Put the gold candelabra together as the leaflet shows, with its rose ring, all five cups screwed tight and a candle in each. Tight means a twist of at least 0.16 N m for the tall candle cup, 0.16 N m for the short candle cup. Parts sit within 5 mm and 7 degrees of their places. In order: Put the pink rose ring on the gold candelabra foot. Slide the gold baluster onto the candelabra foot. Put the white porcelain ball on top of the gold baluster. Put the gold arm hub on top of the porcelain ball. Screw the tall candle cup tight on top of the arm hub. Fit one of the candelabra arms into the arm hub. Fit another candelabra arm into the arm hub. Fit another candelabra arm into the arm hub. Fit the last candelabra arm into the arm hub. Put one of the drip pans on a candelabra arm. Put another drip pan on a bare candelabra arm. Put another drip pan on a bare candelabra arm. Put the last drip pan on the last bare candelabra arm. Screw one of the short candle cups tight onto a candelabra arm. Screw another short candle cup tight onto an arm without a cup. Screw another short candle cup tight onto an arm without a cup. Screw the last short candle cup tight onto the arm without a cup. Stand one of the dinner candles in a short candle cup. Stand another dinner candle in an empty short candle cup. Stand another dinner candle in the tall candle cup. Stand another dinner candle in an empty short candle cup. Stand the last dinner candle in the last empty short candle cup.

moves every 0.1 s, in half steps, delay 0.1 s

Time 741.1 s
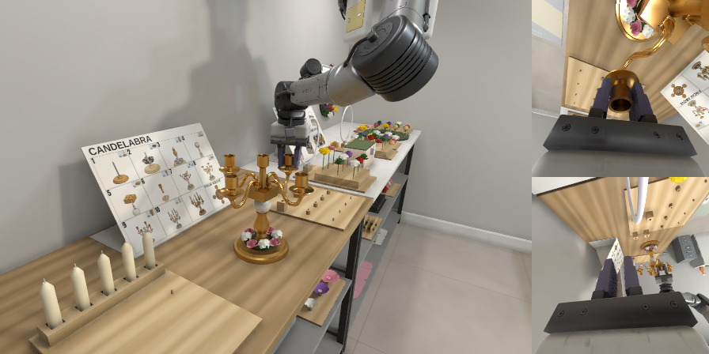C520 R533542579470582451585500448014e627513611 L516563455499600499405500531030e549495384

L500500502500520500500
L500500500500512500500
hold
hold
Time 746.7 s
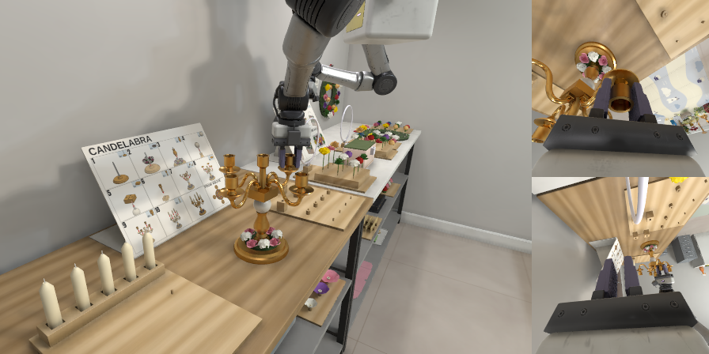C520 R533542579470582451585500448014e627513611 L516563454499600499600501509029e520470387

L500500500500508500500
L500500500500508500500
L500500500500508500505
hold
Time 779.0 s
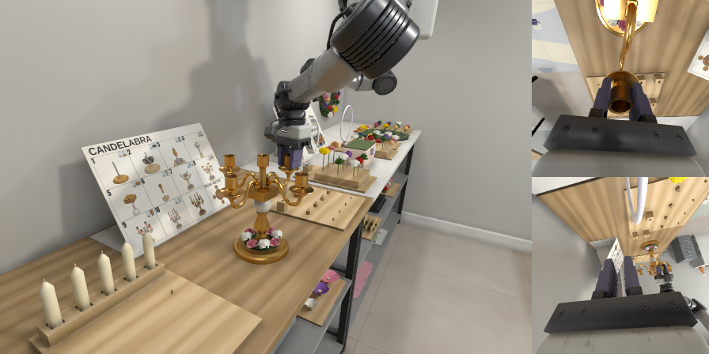C520 R533542579470582451585500448014e627513611 L516563455499600498426500567030e540487383

L500500498
hold
L500500500500498500515
hold
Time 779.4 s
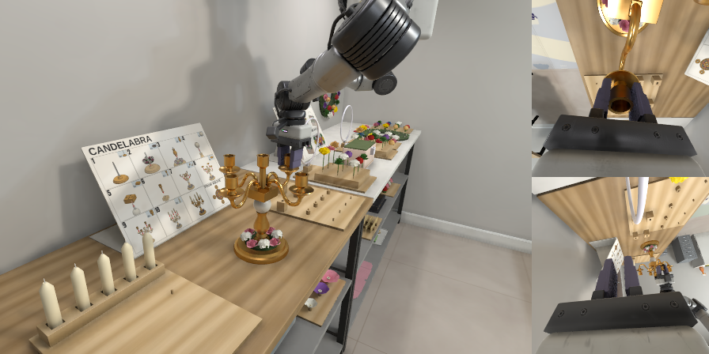C520 R533542579470582451585500448014e627513611 L516563454499600498425500567034e540487383

L500500500500500500500
hold
hold
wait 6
L498494502
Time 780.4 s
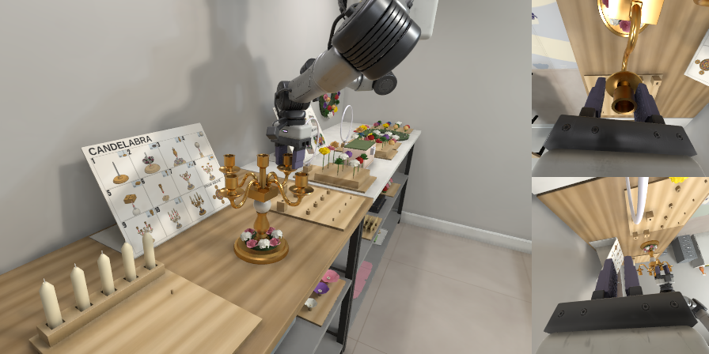C520 R533542579470582451585500448014e627513611 L516563454499600498425500566044e540487383

L497486504
L495482503
L497484504
L498490502
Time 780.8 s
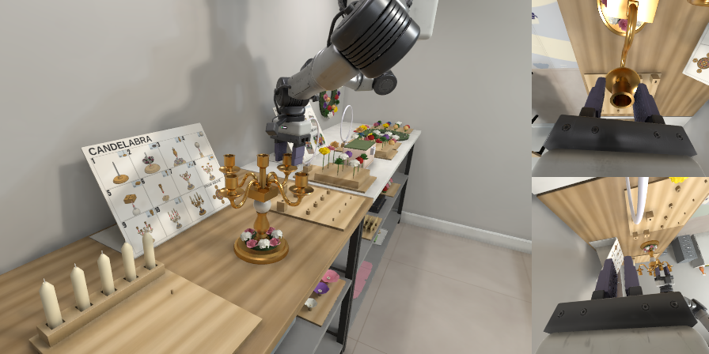C520 R533542579470582451585500448014e627513611 L516560455499600498425500566044e540486383

hold
hold
hold
R500496500 L500496500
R500482500e500482500 L500484500e498482500
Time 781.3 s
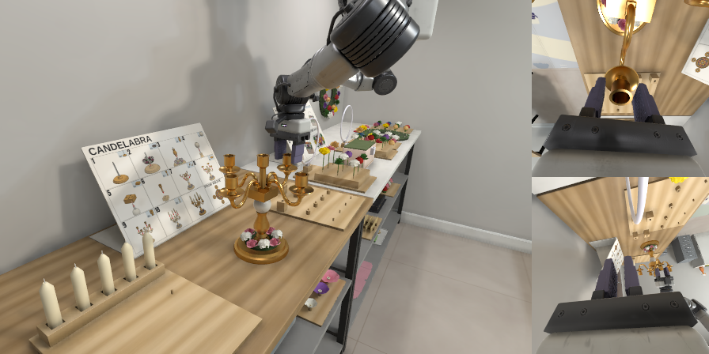C520 R533542579470582451585500448014e627513611 L516559455499600498425500566044e539485382

R500464500e500464500 L500466500e498464500
R500450500e500452502 L500450500e500452500
R500446500e497454504 L500444500e500452498
R500450500e498456502 L500448500e500454498
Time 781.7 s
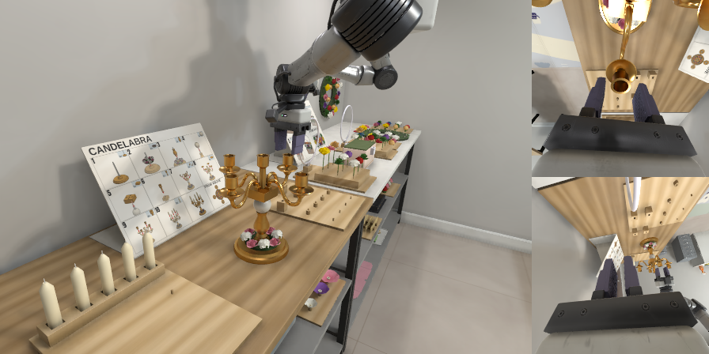C520 R533533579471582451585500448014e627505611 L516550455499600498425500566044e539477382

R498454500e500456500 L500454500e500456500
R500464500e501456496 L500464500e500460502
R500478500e503466494 L500480500e499470504
L500494500
